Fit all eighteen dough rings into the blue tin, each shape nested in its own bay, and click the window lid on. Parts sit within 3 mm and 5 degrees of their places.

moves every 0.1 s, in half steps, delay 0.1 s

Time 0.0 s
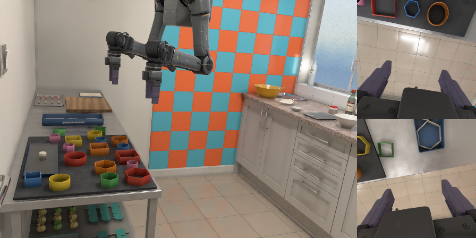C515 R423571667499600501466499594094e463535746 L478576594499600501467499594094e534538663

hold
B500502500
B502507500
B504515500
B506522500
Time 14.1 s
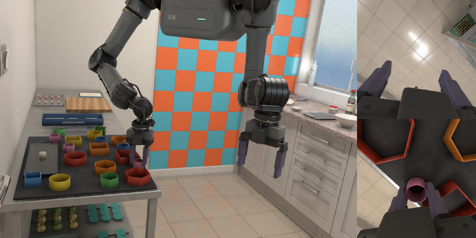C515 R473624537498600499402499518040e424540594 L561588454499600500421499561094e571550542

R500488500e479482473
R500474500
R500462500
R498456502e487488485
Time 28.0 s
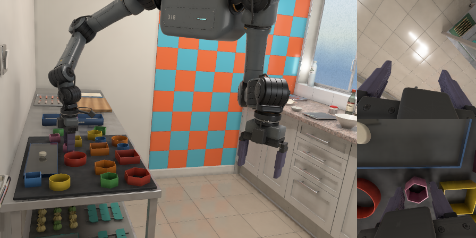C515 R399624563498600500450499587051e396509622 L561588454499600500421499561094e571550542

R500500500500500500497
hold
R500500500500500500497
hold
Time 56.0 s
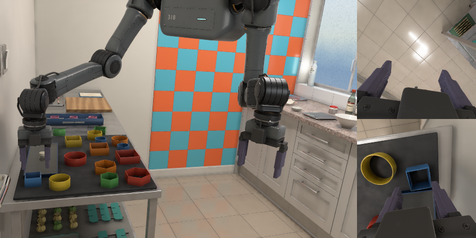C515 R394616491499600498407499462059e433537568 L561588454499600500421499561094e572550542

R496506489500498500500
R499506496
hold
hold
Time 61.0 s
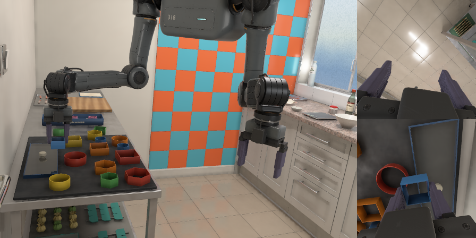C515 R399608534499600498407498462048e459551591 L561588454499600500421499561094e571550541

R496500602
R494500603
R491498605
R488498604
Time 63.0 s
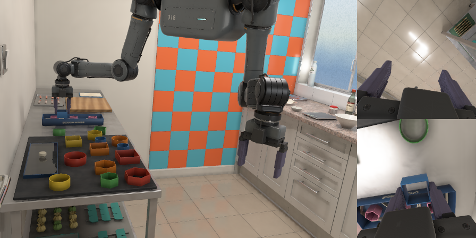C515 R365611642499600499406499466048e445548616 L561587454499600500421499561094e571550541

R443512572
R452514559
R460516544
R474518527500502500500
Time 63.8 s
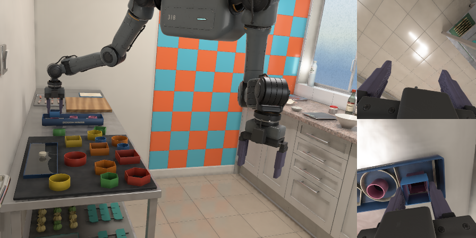C515 R350616660499600499406499467048e427534637 L561588454499600500421499561094e571550541

hold
hold
R502500500
R502500502
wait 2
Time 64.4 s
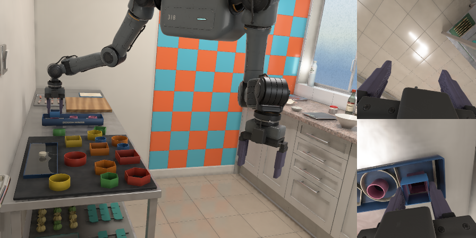C515 R350617660499600499406499467048e428534637 L561588454499600500421499561094e571550541

hold
R498502500502500500500
R498504500
R498504500
hold
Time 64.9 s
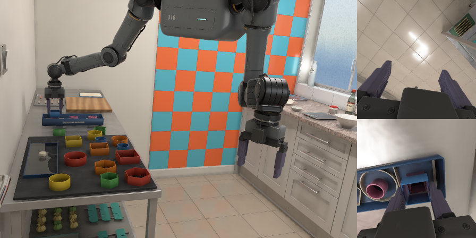C515 R350617660499600500406499467048e428534637 L561588454499600500421499561094e571550541

hold
hold
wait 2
R500504500
R500508500500498500500
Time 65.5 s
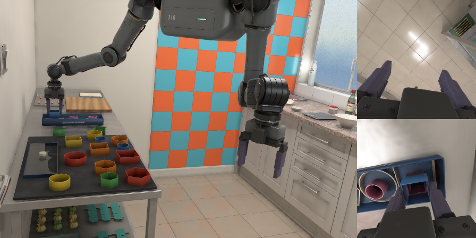C515 R350617660499600500406499467048e428534637 L561588454499600500421499561094e571550541

R500508502
R500508502
R500510500
R500510500
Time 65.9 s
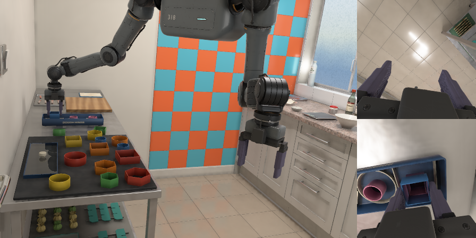C515 R350619660499600500406499466048e427533637 L561588454499600500421499561094e571550541

R498508500
R498510500
R500510500
R500510500
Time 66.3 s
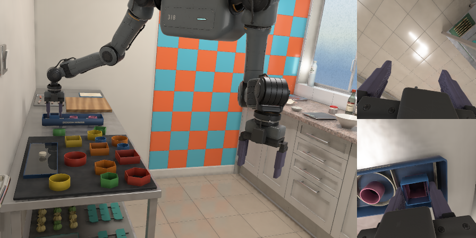C515 R350622660499600500406499466048e426533638 L561588454499600500421499561094e571550541

R502510500
R500508500
hold
hold
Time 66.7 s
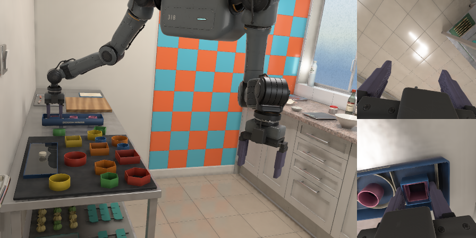C515 R350624660499600500406499466048e425532638 L561588454499600500421499561094e571550541

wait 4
R500502500
R500504500
hold
R500502500
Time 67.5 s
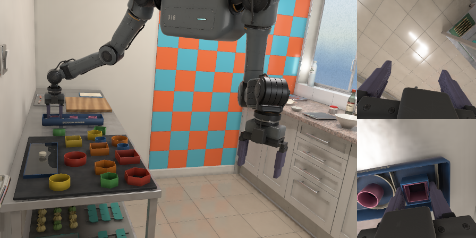C515 R350624660499600500406499466048e425532638 L561588454499600500421499561094e571550541

R500502500
R500502498
R500502500
R500504500
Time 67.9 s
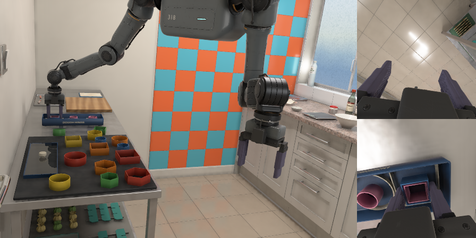C515 R350624660499600500406499466048e425532638 L561588454499600500421499561094e571550541

hold
R500500500
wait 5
R502500500500502500511
hold
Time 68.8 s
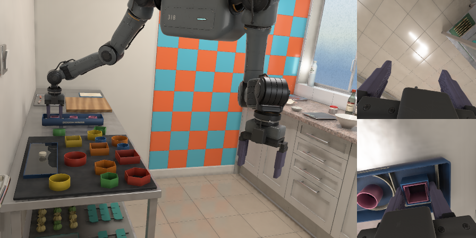C515 R350625660499600500406499466048e425532638 L561588454499600500421499561094e571550541

hold
hold
hold
hold
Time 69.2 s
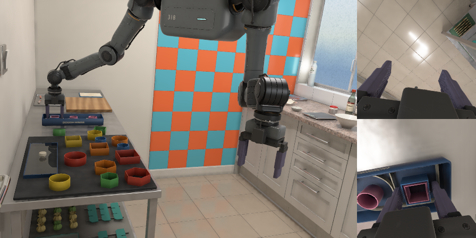C515 R350625660499600500406499467059e425532638 L561588454499600500421499561094e571550541

hold
hold
hold
hold
R498500500
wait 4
R498500500e486482515
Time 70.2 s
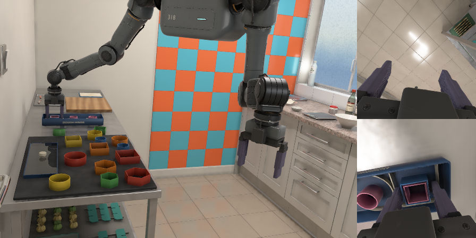C515 R350625660499600500406499467059e425532637 L561588454499600500421499561094e571550541

Re478472524
Re479472522
Re478474518
Re479472514
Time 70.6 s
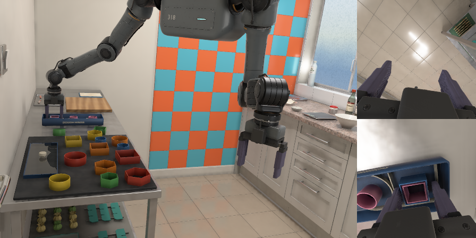C515 R349625660499600500406499467059e421527641 L561588454499600500421499561094e571550541

Re477474511
Re478474507
Re478476505
Re479478504
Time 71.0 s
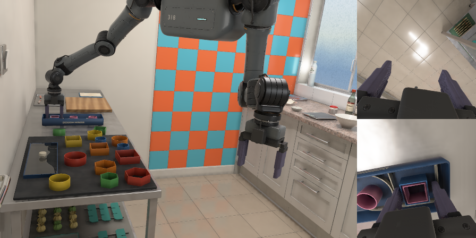C515 R349625660499600500406499467059e417522644 L561588454499600500421499561094e571550541

Re479480502
Re482482498
R500498500e482484498
Re484484499
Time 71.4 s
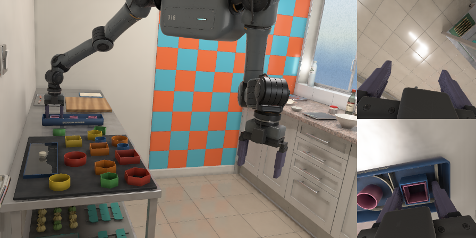C515 R350625660499600500406499467059e412517644 L561587454499600500421499561094e571550541

hold
Re486488497
hold
R500490502
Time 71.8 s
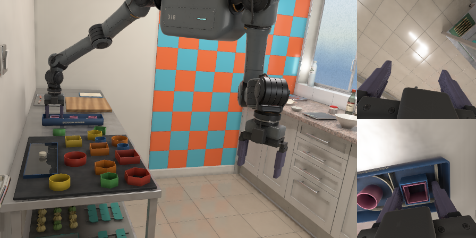C515 R350625660499600500406499467059e410514644 L561588454499600500421499561094e571550541

R502482500e507486526
R502470500e512478539
R503458497
R522462484498506500500
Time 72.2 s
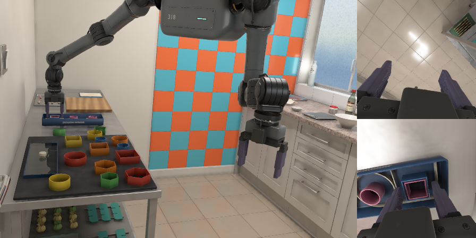C515 R350621660499600500406499467059e411511649 L561588454499600500421499561094e571550542

R544474467498514500500
R562484450498518500500
R570486442498520500500
R572488440500522500500
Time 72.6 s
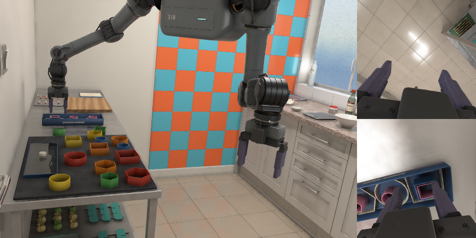C515 R358614653499600500403499475059e422508662 L561588454499600500421499561094e571550541

R573492438500524500500
R574494434498522500500
R574494434498522500500
R573496436498524498500
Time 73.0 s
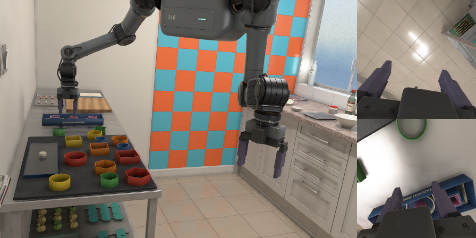C515 R375612640498600500400498493059e436511668 L561588454499600500421499561094e571550542

R575496437498524498500
R576498435500522500500
R576500435500522500500
R576498435498522500500
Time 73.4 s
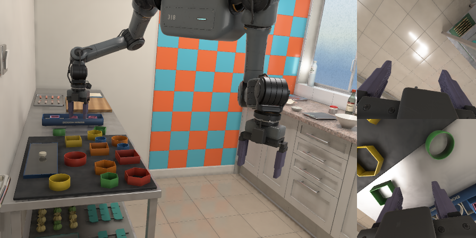C515 R391611626498600500401498511059e446515669 L561588454499600500421499561094e571550542

R575498437498522500500
R575500437498522500500
R573502436498524500500
R573504436500524498500
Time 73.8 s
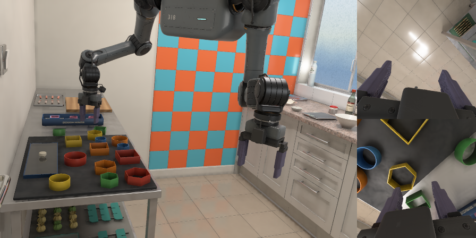C515 R408610612498600499404498528059e456521667 L561588454499600500421499561094e571550542

R575504437500522498500
R573502436500522500500
R573502438500522500500
R573506436498522500500
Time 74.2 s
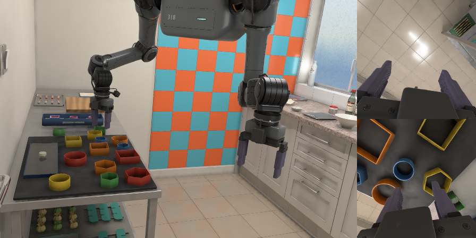C515 R425611598498600500411499545059e464528661 L561588454499600500421499561094e572550542

R573508436498522500500
R571512440500522500500
R566512443500520500500e523506491
R556514451498518500500e496500501
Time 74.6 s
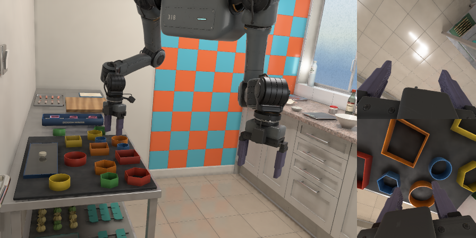C515 R441613584498600500420499560059e473532656 L561587454499600500421499561094e572550542

R545516463498514500500
R527516477500508500500
R515516487500504500500
R509512496498502500500
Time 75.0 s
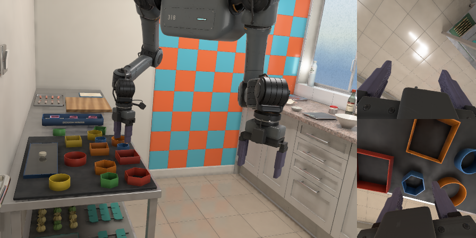C515 R451616575498600500427499568059e470533655 L561588454499600500421499561094e572550541

hold
R500500500
R500500498500500500500
hold
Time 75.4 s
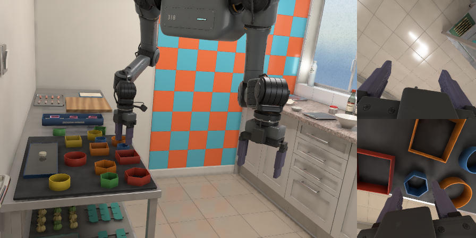C515 R452618575498600499427499569059e467532656 L561588454499600500421499561094e571550541

hold
R500504500
R500508500
R500510502
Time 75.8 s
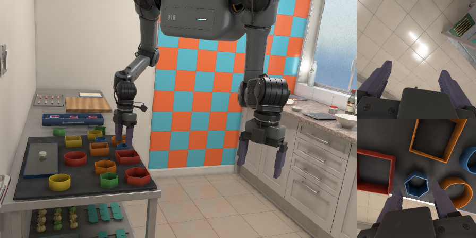C515 R452618575498600499427499569059e466533656 L561588454499600500421499561094e571550541

R500512502
R502512500
R502510500
R500510500
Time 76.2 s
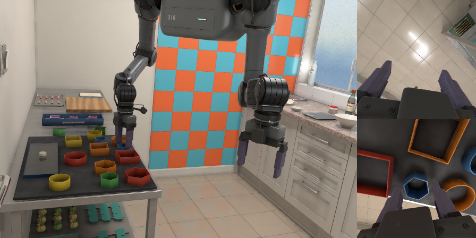C515 R452621575498600500427499569059e464532656 L561588454499600500421499561094e571550541

R500512500
R500512500
R500510500
R500508500
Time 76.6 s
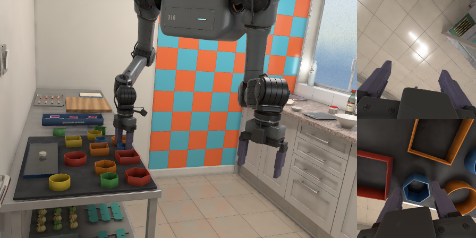C515 R452623575498600500427499569059e462533656 L561588454499600500421499561094e571550541

R500506500
hold
hold
R500498500502500500497
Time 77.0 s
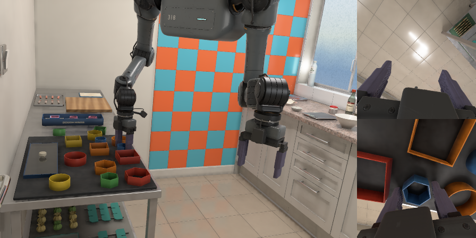C515 R452624575498600499427499569059e461533655 L561588454499600500421499561094e571550541

hold
R500500500
hold
R500500500500500500497
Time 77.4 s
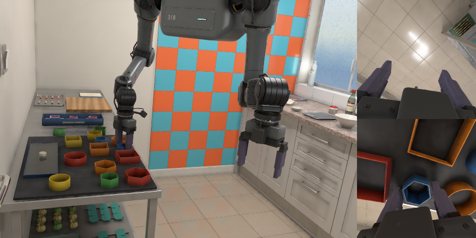C515 R452624575498600500427498569056e461533655 L561588454499600500421499561094e571550541

R500500500
R500500500498500500497
hold
R500500500500500500497
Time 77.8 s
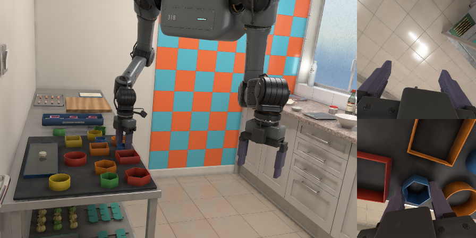C515 R452624575498600500427499569050e461533655 L561588454499600500421499561094e571550541

hold
R500500500500500500497
hold
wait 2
R500490500
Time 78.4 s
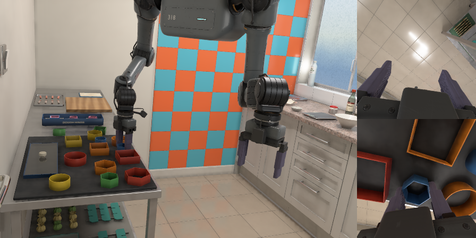C515 R452624575498600500427499569048e461533655 L561588454499600500421499561094e571550541

R500480500
R502468500
R500456502
R493456513500502500500
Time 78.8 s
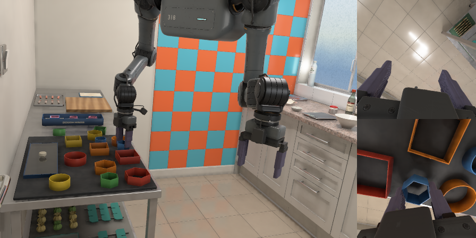C515 R452620575498600500427499569048e464532656 L561588454499600500421499561094e571550541

R484460527500504500500
R473468549500508500500e575486502
R463478568502510500500e574484500
R456484578502510500500e562484497
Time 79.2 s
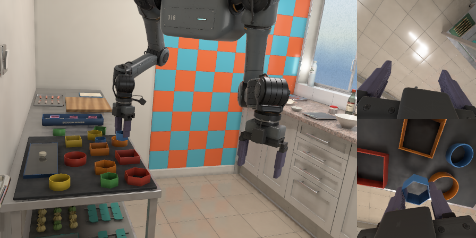C515 R449611581499600499430500571048e480530657 L561588453499600500421499561094e571550541

R455488582500512500500e539486500
R453492586500512500500e514486511
R452494588502512500500e498482520
R453494586502512500500e489478524
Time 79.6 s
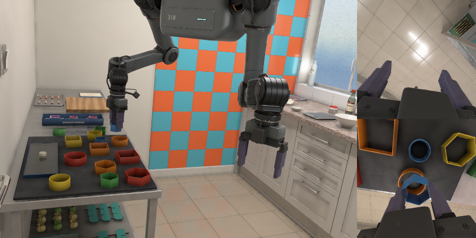C515 R439608600498600499436499577048e489527658 L561588454499600500421499561094e571550541

R451494583500512500500e484478527
R451496583500512500500e482478525
R451498583500510500500
R451500583500510500500
